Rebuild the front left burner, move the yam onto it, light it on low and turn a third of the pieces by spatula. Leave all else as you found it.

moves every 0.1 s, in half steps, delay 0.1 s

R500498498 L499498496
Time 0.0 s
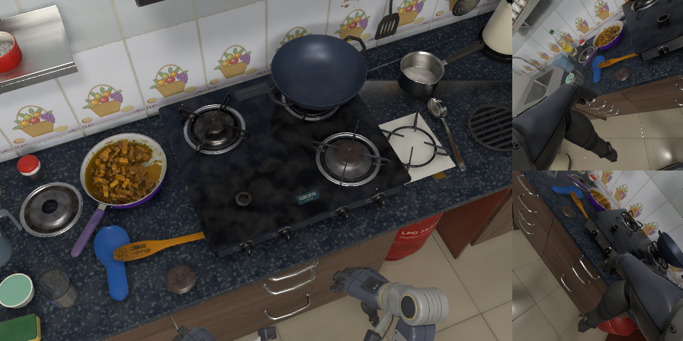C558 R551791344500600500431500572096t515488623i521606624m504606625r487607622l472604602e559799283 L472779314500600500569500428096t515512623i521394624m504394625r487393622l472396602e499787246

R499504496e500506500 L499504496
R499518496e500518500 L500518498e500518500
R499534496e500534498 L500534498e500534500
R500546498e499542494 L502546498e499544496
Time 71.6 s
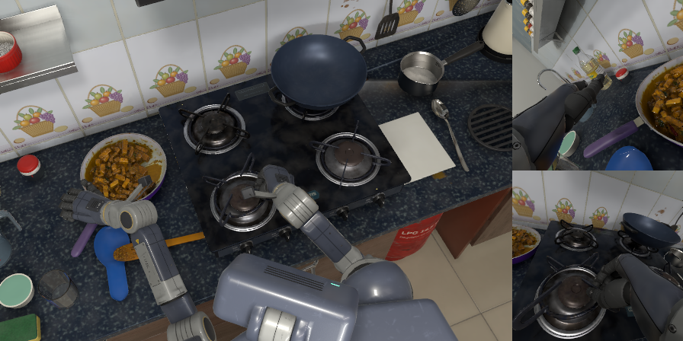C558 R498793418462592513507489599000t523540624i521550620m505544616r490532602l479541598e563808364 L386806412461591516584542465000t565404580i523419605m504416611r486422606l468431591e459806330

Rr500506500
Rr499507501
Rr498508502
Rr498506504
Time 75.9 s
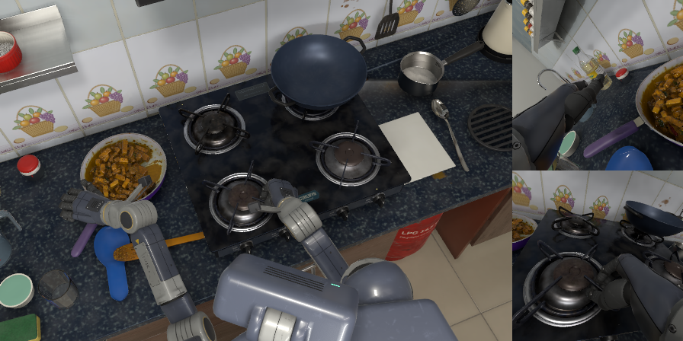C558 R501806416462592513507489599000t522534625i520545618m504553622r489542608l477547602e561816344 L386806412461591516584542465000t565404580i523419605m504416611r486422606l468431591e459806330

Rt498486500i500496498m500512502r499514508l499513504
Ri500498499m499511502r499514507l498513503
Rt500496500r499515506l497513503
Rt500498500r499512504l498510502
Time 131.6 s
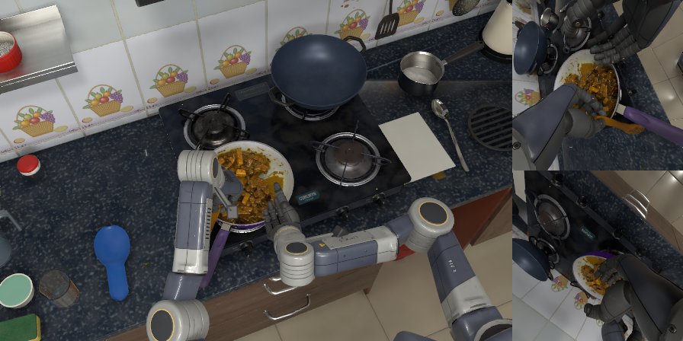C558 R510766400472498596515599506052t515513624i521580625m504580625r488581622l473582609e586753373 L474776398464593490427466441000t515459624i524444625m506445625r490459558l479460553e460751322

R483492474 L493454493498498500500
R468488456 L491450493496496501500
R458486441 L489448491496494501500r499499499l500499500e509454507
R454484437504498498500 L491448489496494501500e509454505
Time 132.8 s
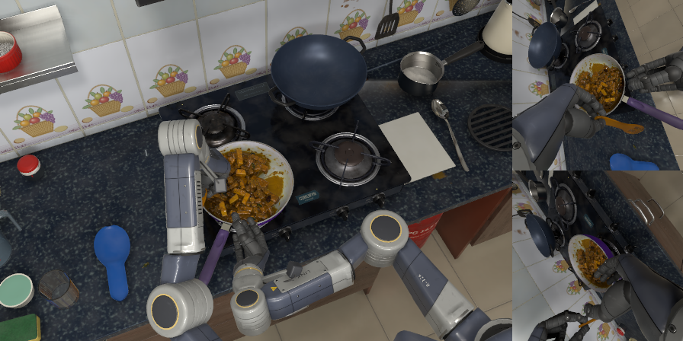C558 R489762381462489592539588527052t515513624i521580625m504580625r488581622l473582609e560745362 L469753395465592483431463439000t515460624i524444625m506445625r490458556l478458551e464732324

R480502501519490473500
R480502501519492473500
R480502501516492472500
R480502501516490472500
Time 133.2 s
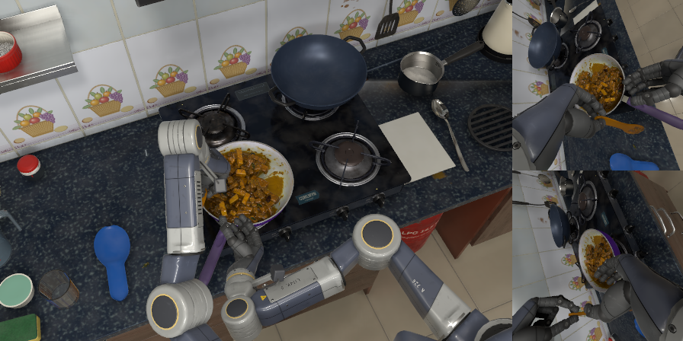C558 R483763382453486587554573541052t515513624i521580625m504580625r488581622l473582609e556743358 L468753395465592483431463439000t515460624i524444625m506445625r490458556l478458551e464732324

R480502501519490473500
R480502501519490473500
R480502501517492474500
R484500500515492476500
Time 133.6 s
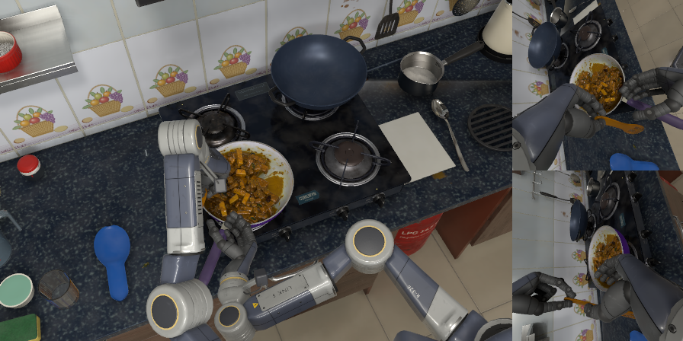C558 R478764382444485582564554554052t515513624i521580625m504580625r488581622l473582609e553742356 L468753395465592483431463439000t515460624i524444625m506445625r490458556l478458551e464732324

R486500500513492478500
R492500501508496487500
R500500500503498496500
hold
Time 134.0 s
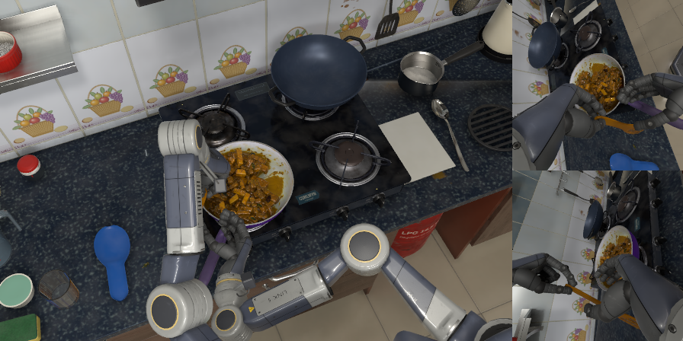C558 R474764382438487577569538562052t515513624i521580625m504580625r488581622l473582609e551741354 L468753395465592483431463439000t515460624i524444625m506445625r490458556l478458551e464732324

R504498498500500500500
hold
R498496502
R494496513
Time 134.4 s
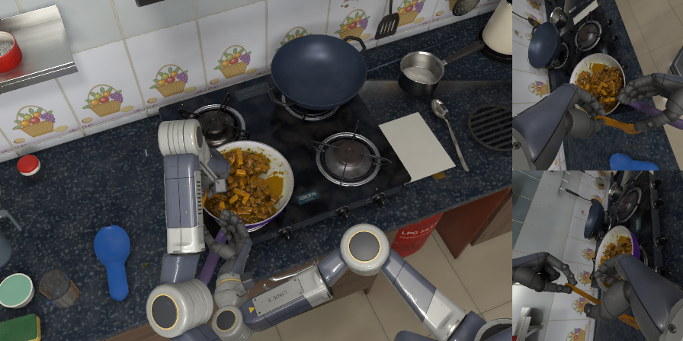C558 R474764382438487577569538562052t515513624i521580625m504580625r488581622l473582609e551741354 L468753395465592483431463439000t515460624i524444625m506445625r490458556l478458551e464732324

R487494522498500502500
R483494526
R481492527498500502500
R483492524
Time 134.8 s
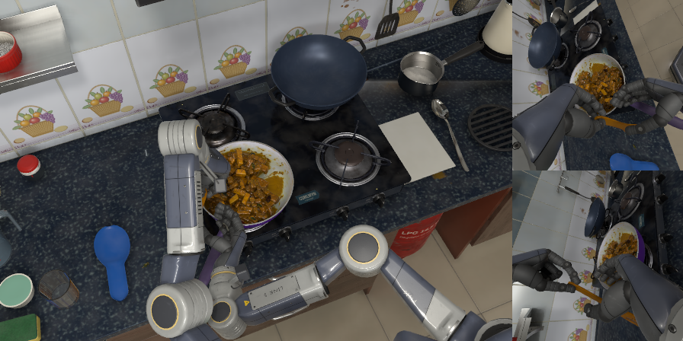C558 R471763387438487577569539561052t515513624i521580625m504580625r488581622l473582609e550741353 L468753395465592483431463439000t515460624i524444625m506445625r490458556l478458551e464732324

R486494520
R490494513
R495496507
Lt502478491i497511495r500499500
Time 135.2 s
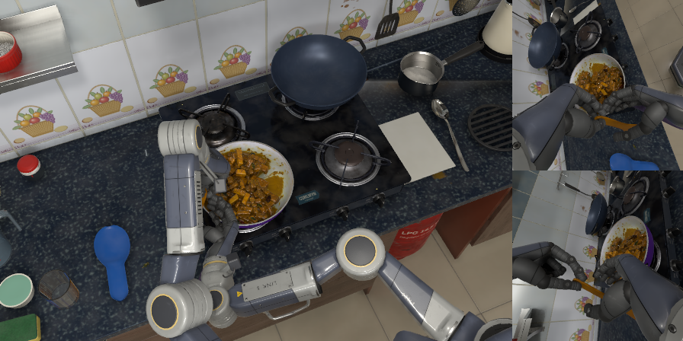C558 R467762392438487578569539561052t515513624i521580625m504580625r488581622l473582609e549742352 L468753395465592483431463439000t515460624i524444625m506445625r490458556l478458551e464732324

hold
hold
Rt500506500i500495500m500495500r500495500l500496500
hold
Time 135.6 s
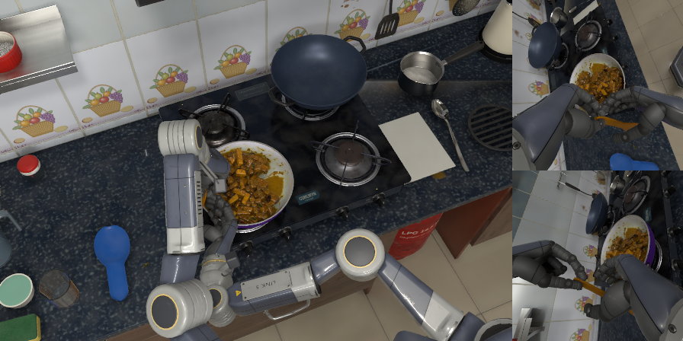C558 R466762392438487577568539561052t515513624i521580625m504580625r488581622l473582609e548742351 L468753395465592483431463439000t515460625i523445625m506445625r490457556l478458551e464732324

Ri500495500m500495500r500495500l500496500
Rt500504500i500495500m500495500r500495500l500496500
Rt500504500i500495500m500495500r500494500l500496500
Rt500504500i500495500m500495500r500494500l500496500
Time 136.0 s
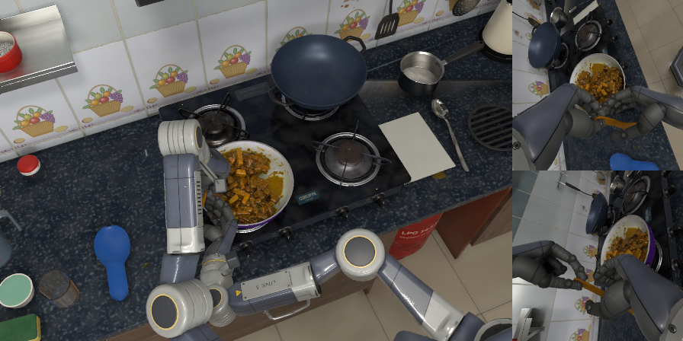C558 R466762392438487577568539561040t515519624i521574625m504574625r488575622l473577609e549742351 L468753395465592483431463439000t515460625i523445625m506445625r490457556l478458551e464732324

Rt500504500i500495500m500495500r500494500l500496500
Rt500504500i500495500m500495500r500494500l500496500
Rt500504500i500495500m500495500r500494500l500496500
Rt500505500i500495500m500495500r500494500l500495500
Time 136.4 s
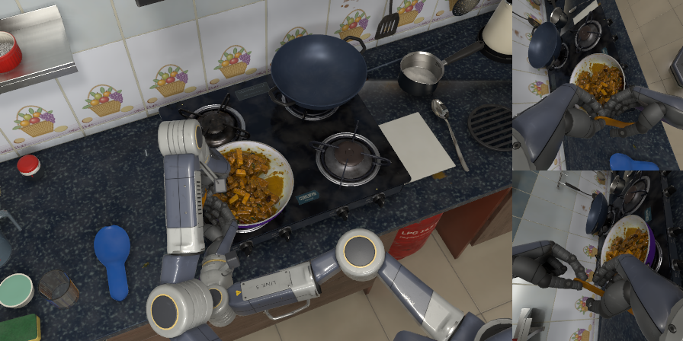C558 R466762392438487577568539561029t515524625i521567625m504568625r488567622l472572609e549742351 L468753395465592483431463439000t515460625i523445625m506445625r490457556l478458551e464732324

Rt500505500i500495500m500495500r500494500l500495500
Rt500505500i500495500m500495500r500494500l500495500
Rt500505500i500495500m500495500r500494500l500494500
Rt500505500i500495500m500495500r500494500l500494500
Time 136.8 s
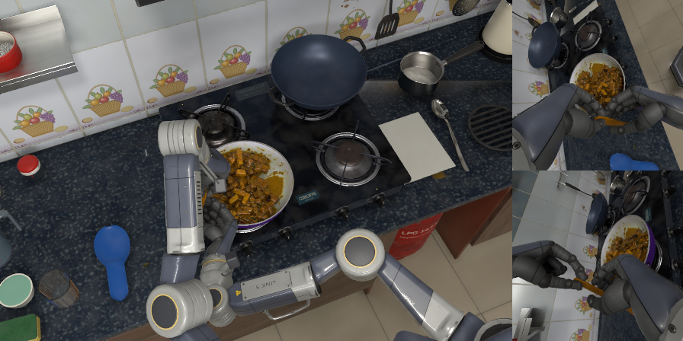C558 R466762392438487577568539561017t515530625i521561625m504561625r488560622l472566609e549742351 L468753395465592483431463439000t515460625i523445625m506445625r490457556l478458551e464732324

Rt499505500i500495500m500495500r500494500l500494500
Rt499505500i500494500m500495500r500495499l500494500
Rt500505500i500494500m500495500r500499499l500494500
Rt500506500m500495500l500494500
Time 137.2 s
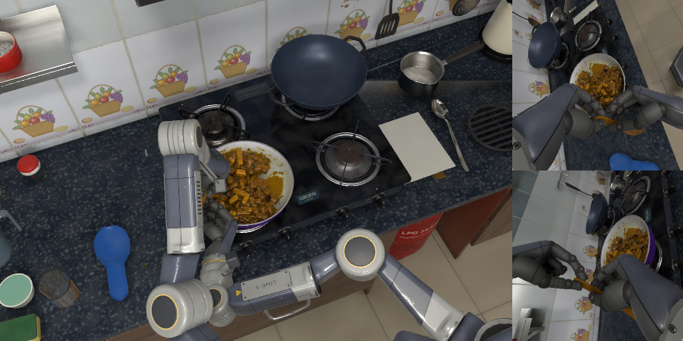C558 R466762392438487578569539561005t515535625i521555626m504555626r487553622l472559610e549742351 L468753395465592483431463439000t515460625i523445625m506445625r490457556l478458551e464732324

Rt502515495i499492497m500497498r500498499l500494500 Lt501478491
Rt504529486i499485492m500493495r501496499
Rt506539477i498479488m501490493r501495498
Rt505537478r501495498l501497499
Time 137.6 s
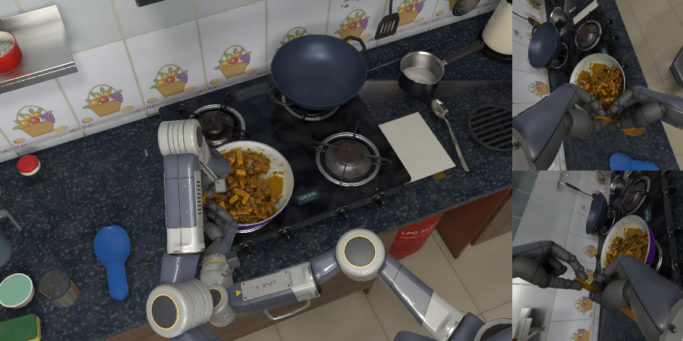C558 R466762392438487577568539561000t515538625i522553626m504553625r487553621l472552610e549742351 L468753395465592483431462439000t514460624i523445625m506445625r490457556l478458551e464732324

Rt504538479i496477489m501489495
R504498499l502497499 Lt501489496i499506498m500506497
Lt500501500i500501500m500501500
Lt500502500i500499500m500499500
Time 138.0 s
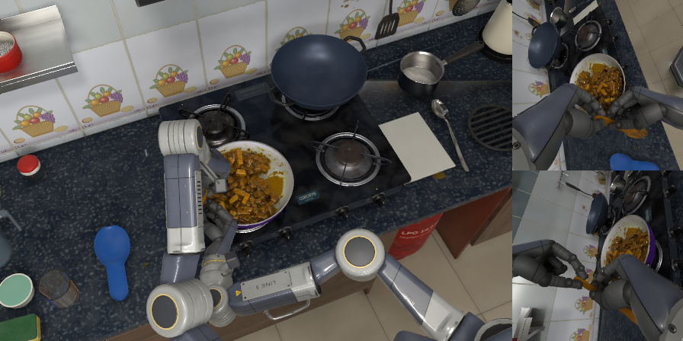C558 R466762392438487577569539561000t516539624i522553626m506552625r488551621l472550609e548742351 L469753395465592483431463439000t514459624i523444625m506445625r490457556l478458551e464732324

Lt500503500i500498500m500497500
Lt500503500i500497500m500496500
Lt500509500i500492500m500492500r500501502l500501501
Lt500516500i500484499m500485499r500500504l501502505
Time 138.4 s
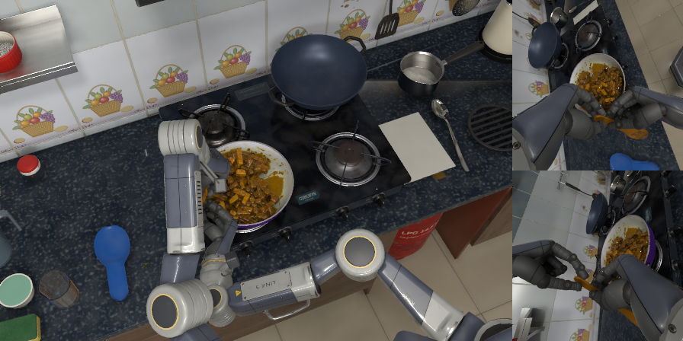C558 R466762392438487577569539561000t516539624i522553626m506552625r488551621l473550609e548742351 L468753395465592483431463439006t514463625i523441626m506441626r490457556l478458551e464732324

Lt501522500i500476499m500479500r500501504l500501503
Lt501519500m500482500r500503504l501502504
Li501491500m500490500r500503504l501502503
Lr500501504
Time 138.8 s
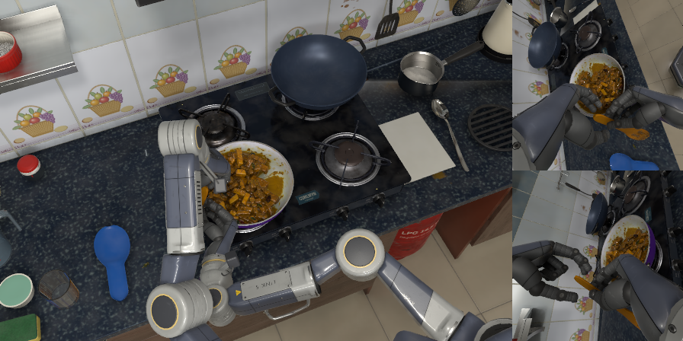C558 R466762392438487578569539561000t516539624i522553626m506552625r488551621l473549609e548742351 L468753395465592483431462439049t515484625i523418625m506421626r490459561l478460555e464732324

Lr500499503l500500502
Lr500500502
Lr500500502l500500501
L506492499l500500501
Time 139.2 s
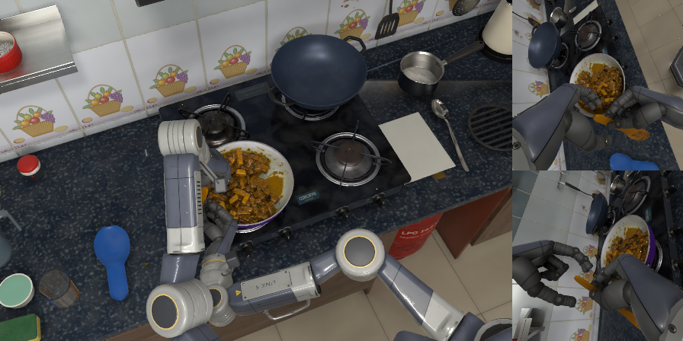C558 R466762392438487577569539561000t516539624i522553626m506552625r488551621l473549609e548742351 L468753395465592483431463439057t515489625i524417625m506417625r490460565l478461558e464732324

L509480505
Ri497476487l500499500 L506468503502496498500
L499462496505490495500
L486470486511482491500
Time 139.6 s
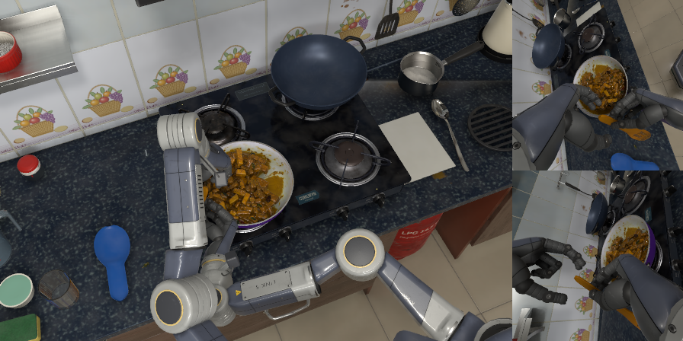C558 R466762392438487577568539561000t516539624i522553626m506552625r488551621l472549609e548742351 L469748396467593483432464437057t515489625i524417625m506417625r490460566l478461559e467729325

L471484476515476488500
R503492506497502504500e500492500 L460496469516472486500
R507482521491504509500 L457498465516470484500
R515470536486506516500 L459498465516472484500
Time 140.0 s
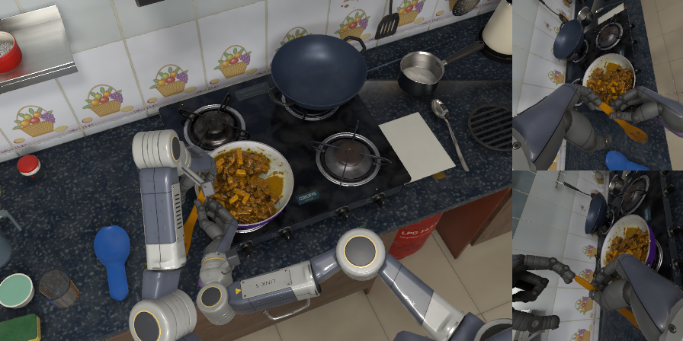C558 R466761393439488578568542560000t516539624i522553626m506552625r488551621l472549610e549741351 L463745391479597489442478422058t515489625i524414625m506417625r490460566l478461559e457733318

R523456553483510524500t504538479i497478489l502498499 L457502463514472486500i499507501
R530456561481510527500 L461504465514470486500
R542460563479510527500 L467502466514470486500i500501500e464540454
R557462567481506525500 L474504469514468486500e468536454
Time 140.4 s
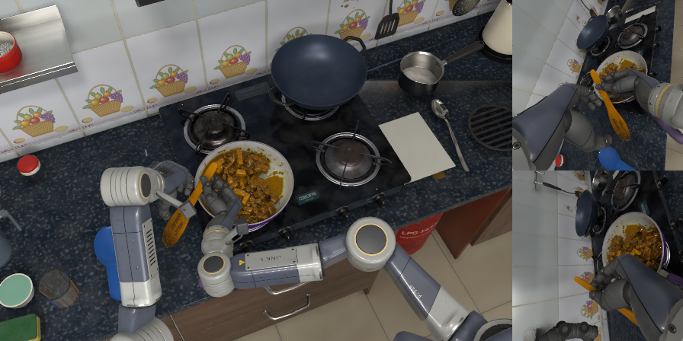C558 R471753405446488584563560549000t516538624i522553626m506552625r488551621l473549609e553738355 L454745384492600498459494409056t515489625i524418626m506417625r490460566l478461559e446743308

R570464572485504522500 L481506474513468488500e477536461
R576472571488502518500 L489508479509466493500e486534472
R579480564 L500512482507466493500
R578484558500498500500 L506514487507466495500
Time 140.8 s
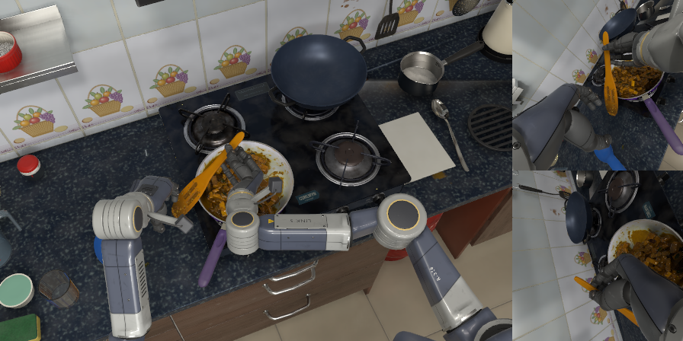C558 R486747421450490586554574540000t516538624i522553626m506552625r488551621l473549609e567733365 L450747379499600505484505401057t515489625i524417625m506417625r490460566l478461559e441752299

R578488554503496496500 L513516488504464498500
R579490552507496493500 L521518489502464498500
R580490554507496491500e577486516 L525520493500464500500
R577490552507496491500 L528520494500464500500
